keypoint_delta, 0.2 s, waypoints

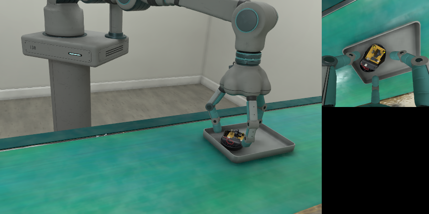R 233 348 696, 6 100 -5, 90 -7 -43, 89, tips 0 -56 179, 46 27 179, -46 27 179. Camera 388, 3 39 92, 100 -8 0

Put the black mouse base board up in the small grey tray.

R500480499504500499496501502t500502499i500500500m500500500
